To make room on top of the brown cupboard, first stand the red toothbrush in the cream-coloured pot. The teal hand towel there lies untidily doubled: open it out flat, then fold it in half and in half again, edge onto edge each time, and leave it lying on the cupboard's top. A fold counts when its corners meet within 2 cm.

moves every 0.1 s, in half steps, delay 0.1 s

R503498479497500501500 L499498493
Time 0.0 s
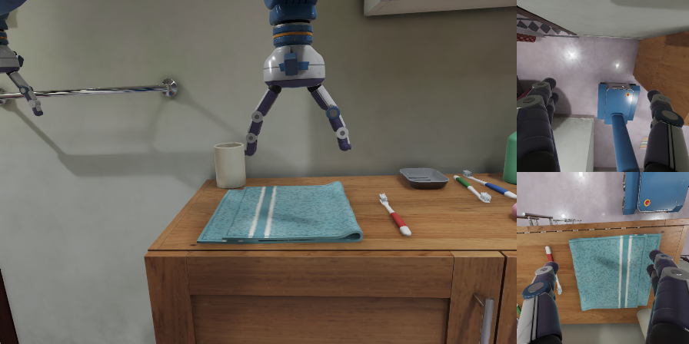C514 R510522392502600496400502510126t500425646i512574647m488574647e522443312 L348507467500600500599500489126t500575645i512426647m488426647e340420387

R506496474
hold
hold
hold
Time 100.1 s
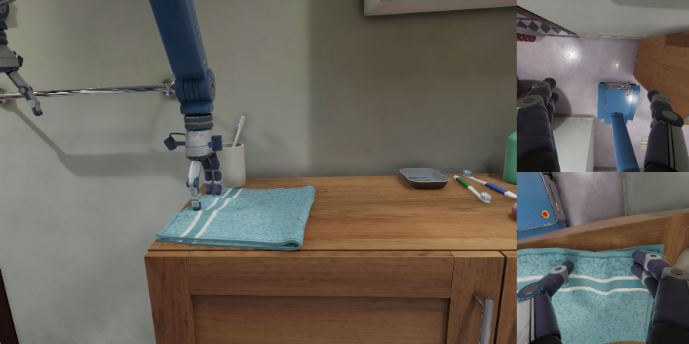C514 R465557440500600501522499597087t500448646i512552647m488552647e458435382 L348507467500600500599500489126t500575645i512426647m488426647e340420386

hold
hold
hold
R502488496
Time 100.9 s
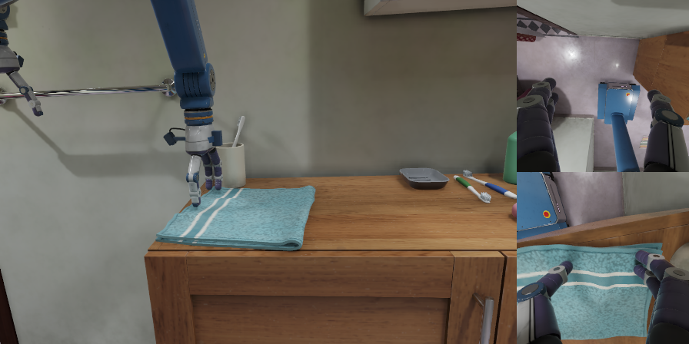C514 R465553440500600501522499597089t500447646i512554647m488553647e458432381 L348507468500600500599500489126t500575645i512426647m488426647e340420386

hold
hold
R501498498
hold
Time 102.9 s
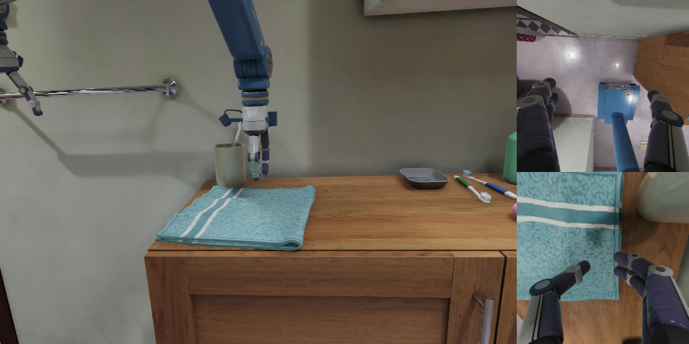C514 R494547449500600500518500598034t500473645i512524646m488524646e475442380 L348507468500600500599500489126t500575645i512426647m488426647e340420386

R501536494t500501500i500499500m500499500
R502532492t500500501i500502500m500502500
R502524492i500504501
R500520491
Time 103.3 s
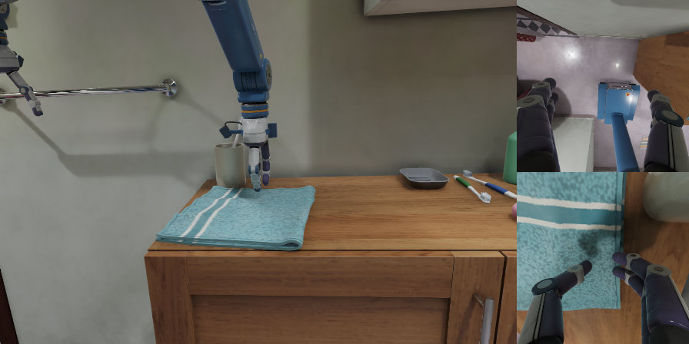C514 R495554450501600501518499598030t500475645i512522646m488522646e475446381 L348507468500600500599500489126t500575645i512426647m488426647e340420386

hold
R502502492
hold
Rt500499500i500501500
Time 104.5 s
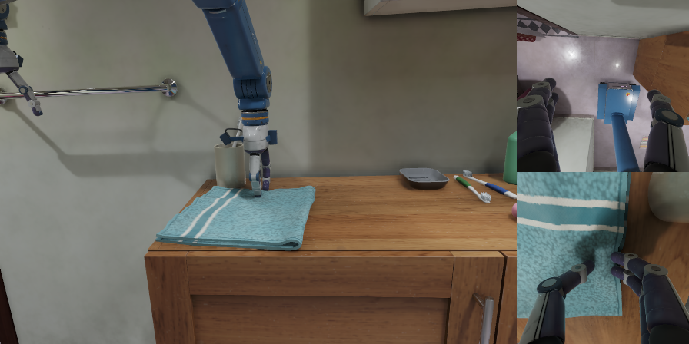C514 R495557449501600501518499598021t500480646i512519646m488519646e474448382 L348507467500600500599500489126t500575645i512426647m488426647e340420386

Rt500505500i500495500m500495500
Rt500506500i500495500m500495500
Rt500506500i500495500m500495500
Rt500507499i500494500m500495500
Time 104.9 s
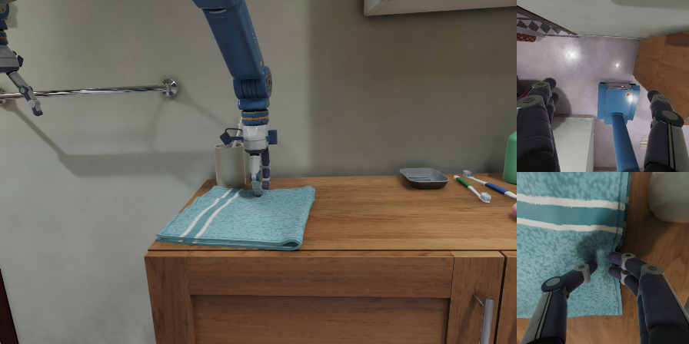C514 R495557449501600501518499598014t500484646i512515647m488515647e474448382 L348507467500600500599500489126t500575645i512426647m488426647e340420386

Rt500507499i500494499m500494499
Rt500507499i500493499m500494499
Rt500502499i500493499m500494499
Ri500493499m500494500
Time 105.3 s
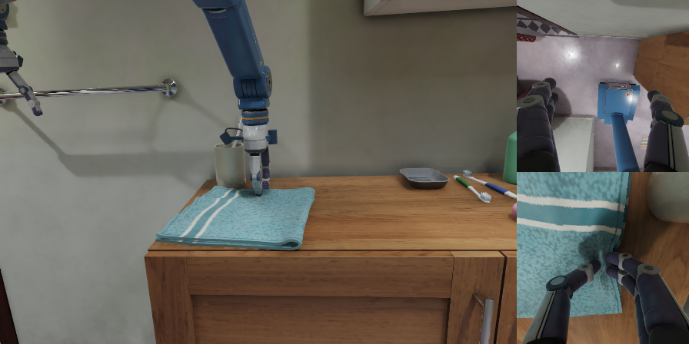C514 R495556449501600501518499598005t500489646i512512647m488511647e474448382 L348507467500600500599500489126t500575645i512426647m488426647e340420386

Ri500498499
Rm500494499
Rm500493499
Rm500495499
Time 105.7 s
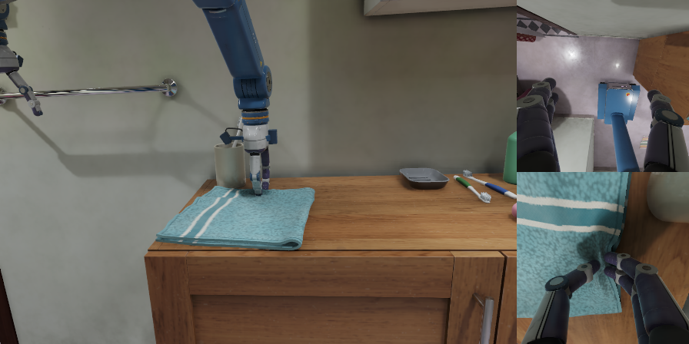C514 R495556450501600501518499598004t500488646i512510647m488508648e474448382 L348507467500600500599500489126t500575645i512426647m488426647e340420386

Rt500513494i500489496m500489495
Rt500525487i500480491m500481490
R501496489501502498500t500531481i500475487m500475485
R501480489503502499500
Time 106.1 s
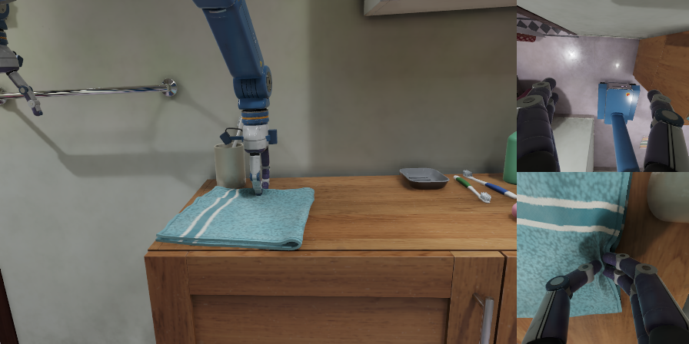C514 R495557449501600501518499598000t500491645i512506646m488506647e474448382 L348507468500600500599500489126t500575645i512426647m488426647e340420386

R500464482508500497500
R499454470518500495500
R495450460526500493500
R494452453529502492500
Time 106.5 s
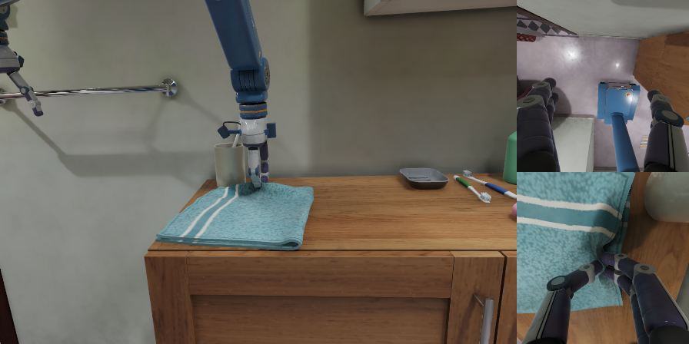C514 R494550446503599510518489598000t500492644i512505645m488505646e477434375 L348507468500600500599500489126t500575645i512426647m488426647e340420387

R496456454526502493500
R497468461518500495500
R500480473510500498500
R502490483
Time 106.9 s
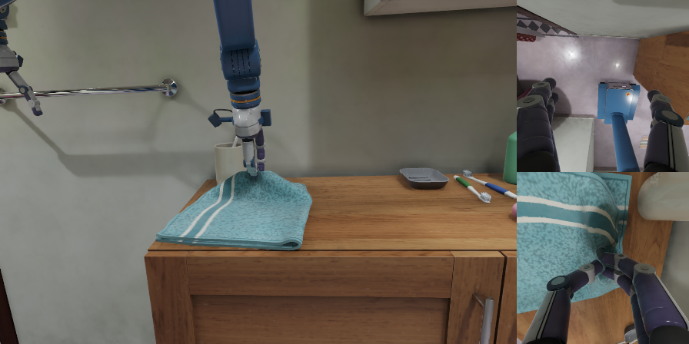C514 R492543440506596526518473595000t500492644i512505645m488506646e482425367 L348507467500600500599500489126t500575645i512426647m488426647e340420387

R501496489501500498500
hold
hold
hold
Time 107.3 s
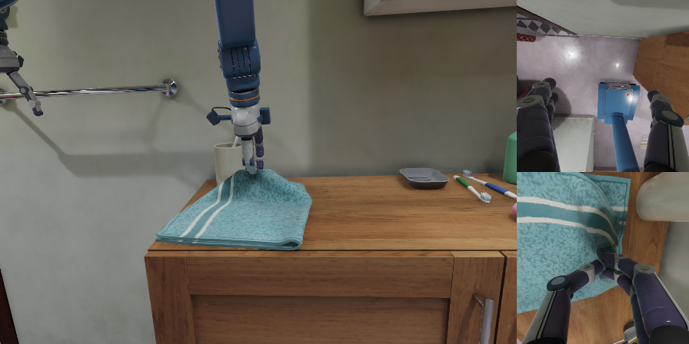C514 R492542440506596528517471594000t500492644i512505645m488506646e483423365 L348507468500600500599500489126t500575645i512426647m488426647e340420386

hold
hold
R507502499494502499500
R508508511488502501500
R507516523481502502500
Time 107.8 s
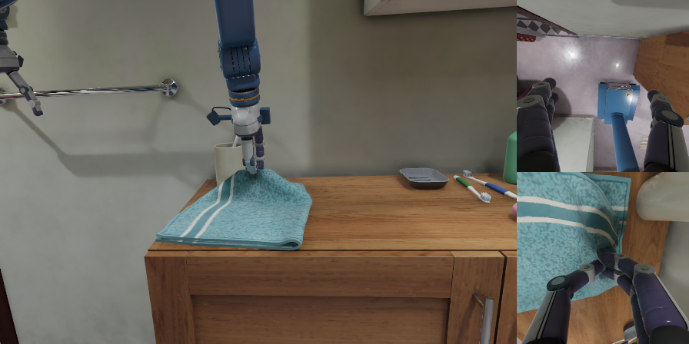C514 R493542440507596526517473595000t500492644i512505645m488506646e482424366 L348507467500600500599500489126t500575645i512426647m488426647e340420386

R507520532476500504500
R504522533475500506500
R504524529477500507500
R504528515484500506500
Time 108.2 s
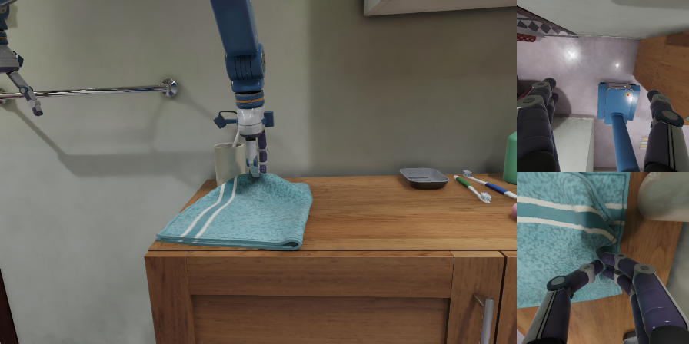C514 R494547448503600509518491598000t500492644i512505645m488505646e475438378 L348507468500600500599500489126t500575645i512426647m488426647e340420386

R503530504490500502500
R504528495
R504524491
R504514491
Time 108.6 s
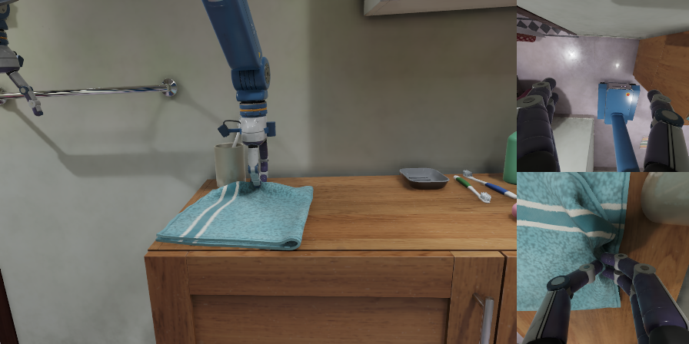C514 R494553450501600502518498598000t500492644i512505645m488505646e474445381 L348507468500600500599500489126t500575645i512426647m488426647e340420386

R502504492
R502498492500502500500
R502498492
hold
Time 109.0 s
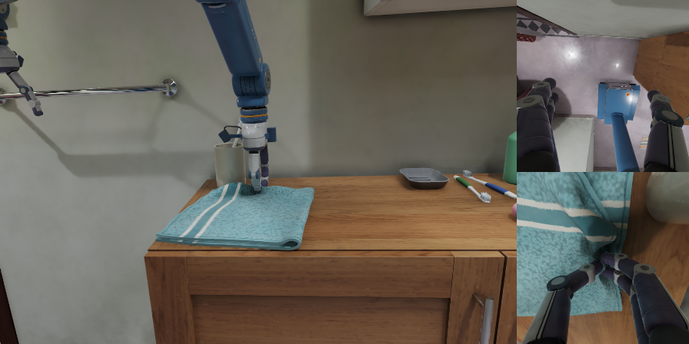C514 R494555449501600502518498598000t500492644i512505645m488505646e474446381 L348507468500600500599500489126t500575645i512426647m488426647e340420386

hold
hold
R501502494
R501508494
hold
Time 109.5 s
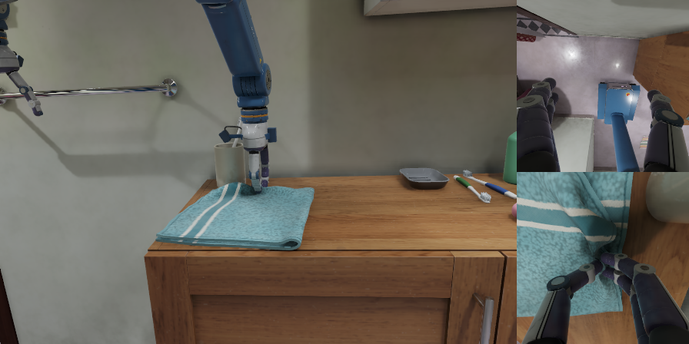C514 R494556449501600502519498598000t500492644i512505645m488505646e474447382 L348507468500600500599500489126t500575645i512426647m488426647e340420386

hold
hold
hold
Ri500500499m500496497
Ri500512501m500510500
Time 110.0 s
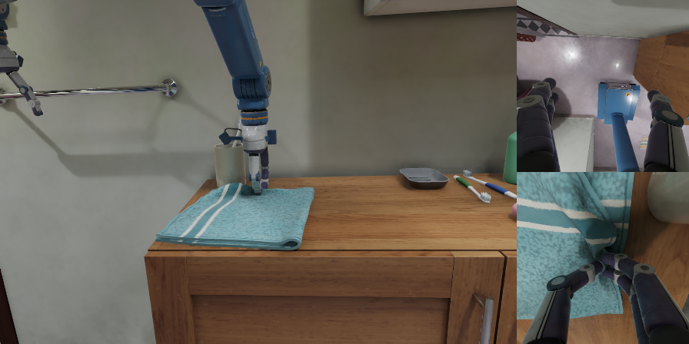C514 R494556449501600502518498598000t500492644i512505645m488505646e474447382 L348507467500600500599500489126t500575645i512426647m488426647e340420386

Ri500513501m500511500
Ri500514501m500512500
Ri500514500m500513500
Ri500515500m500514500
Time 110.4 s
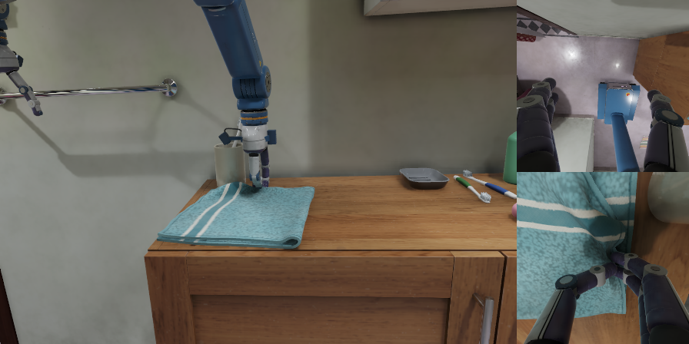C514 R494556449501600502519498598000t500513633i512520647m488520647e474447382 L348507467500600500599500489126t500575645i512426647m488426647e340420386

Ri500516500m500515500
Ri500513500m500514499
hold
hold
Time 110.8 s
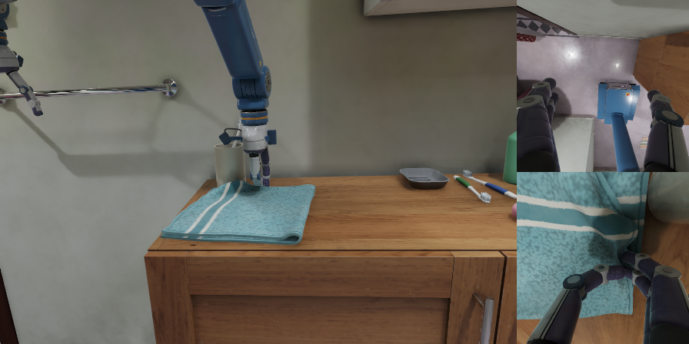C514 R494556449501600502519498598000t500519627i512536647m488535647e474447382 L348507467500600500599500489126t500575645i512426647m488426647e340420386

Rm500503500
hold
R502494492
R502476492
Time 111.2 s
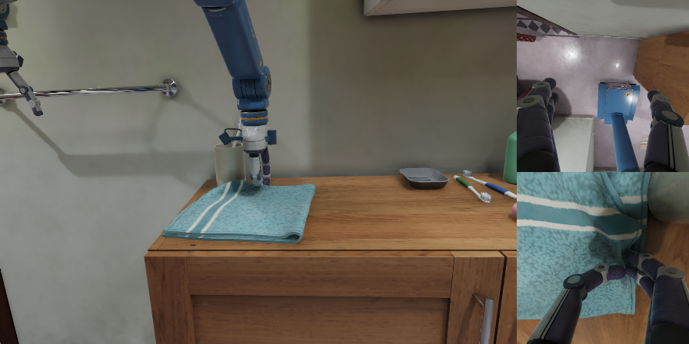C514 R494557449501600502519498598003t500519627i512539647m488540646e474447382 L348507468500600500599500489126t500575645i512426647m488426647e340420386

R506458487
R525456468498502499500
R544466441497504501500
R560480422497506501500
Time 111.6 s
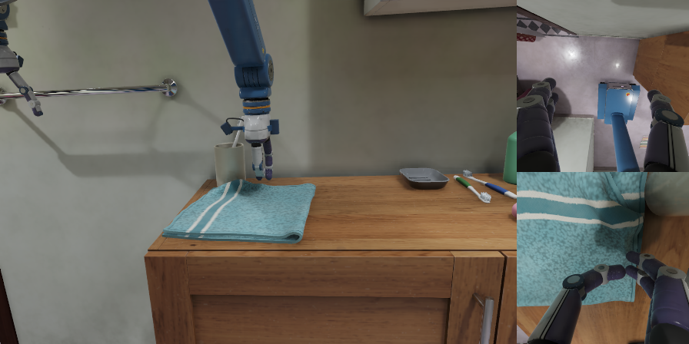C514 R497550446501600502519498598004t500519627i512541647m488541646e476442379 L348507468500600500599500489126t500575645i512426647m488426647e340420386

R565490416
R566500414496504498500
R562504419
R548504432
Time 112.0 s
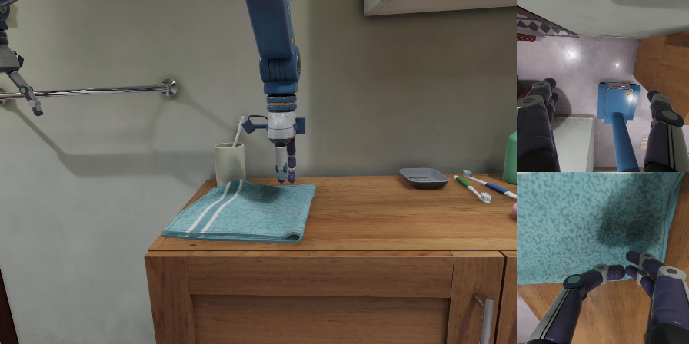C514 R509549430500600501521499598004t500519627i512541647m488541646e489435369 L348507468500600500599500489126t500575645i512426647m488426647e340420387

R535502450
R520500468
hold
hold
